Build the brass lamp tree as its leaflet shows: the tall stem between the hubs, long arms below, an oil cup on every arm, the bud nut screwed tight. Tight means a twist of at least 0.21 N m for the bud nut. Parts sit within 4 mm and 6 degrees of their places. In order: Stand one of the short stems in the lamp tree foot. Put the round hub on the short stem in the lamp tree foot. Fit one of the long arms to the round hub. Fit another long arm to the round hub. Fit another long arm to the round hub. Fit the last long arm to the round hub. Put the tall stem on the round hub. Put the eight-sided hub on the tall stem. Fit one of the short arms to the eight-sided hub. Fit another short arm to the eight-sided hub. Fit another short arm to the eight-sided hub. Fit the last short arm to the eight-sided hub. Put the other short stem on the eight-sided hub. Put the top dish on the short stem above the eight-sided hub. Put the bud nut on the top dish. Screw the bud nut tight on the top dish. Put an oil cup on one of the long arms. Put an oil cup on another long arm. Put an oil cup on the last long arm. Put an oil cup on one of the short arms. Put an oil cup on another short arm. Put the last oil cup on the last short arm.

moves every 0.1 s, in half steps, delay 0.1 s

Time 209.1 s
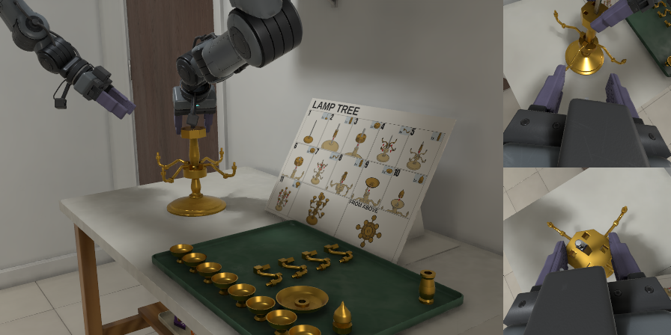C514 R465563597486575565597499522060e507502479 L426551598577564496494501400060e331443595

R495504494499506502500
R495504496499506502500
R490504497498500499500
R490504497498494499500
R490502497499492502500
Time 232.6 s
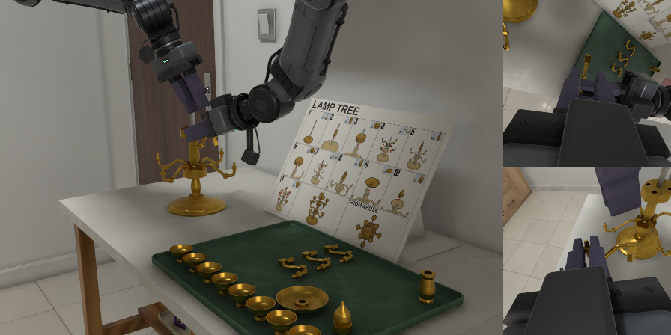C514 R469556542426538555559499580011e527482442 L473544552539592495576465445024e375473592

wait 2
L502502501
L504508499
L507516498
L509524499503498499500
L511528497
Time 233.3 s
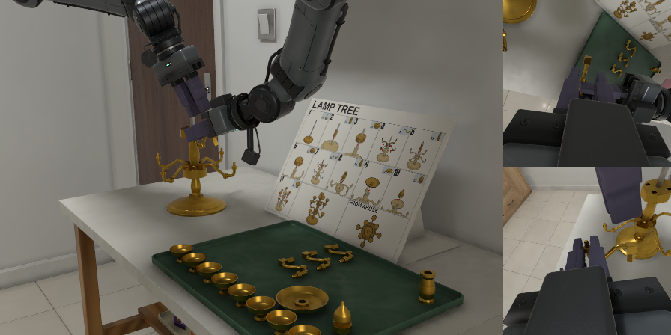C514 R469556542426538555559499580011e527482442 L475547552540592496576465445024e376474591

L513530498
L515530498501498498500
L513532498
L513532500
R500500500 L513524500503498499500
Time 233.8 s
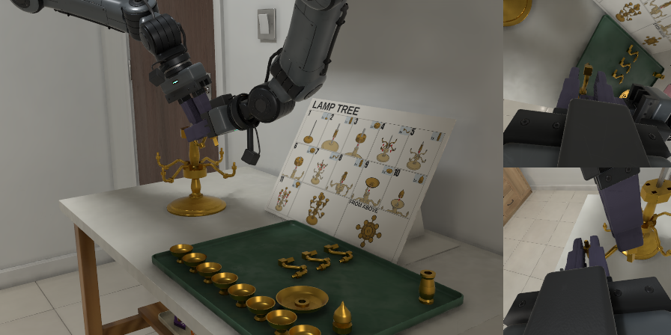C514 R469556542426538555559499580011e527482442 L478555551540592497576465446024e378477588

L507516498
L503510499e506500502
L502504501
hold
hold
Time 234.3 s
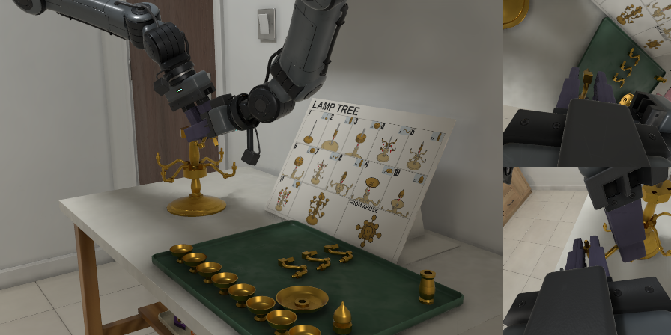C514 R469556542426538555559499580011e527482442 L480558551541591498577465446024e380478587

L500500500500500500476
L500500500
hold
hold
hold
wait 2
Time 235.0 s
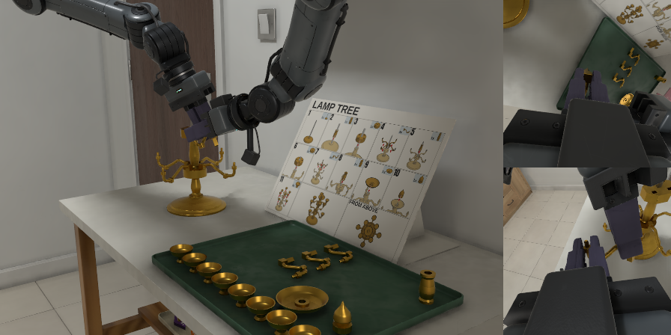C514 R469556542426538555559499580011e527482442 L480558551541591498577465446011e380478587

hold
R500500500499500502515
R500500500499500502509
hold
hold
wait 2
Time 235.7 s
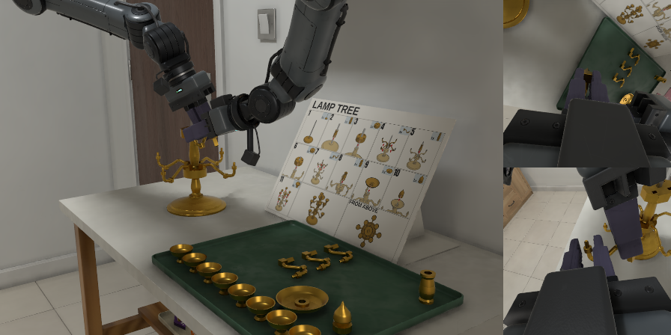C514 R469556542426538555559500580020e527482442 L480559551541591498577465446011e380478587

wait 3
R503498497
R511494493
R519490487500500500504
R527486481
R533484475
R534484473 L500500500
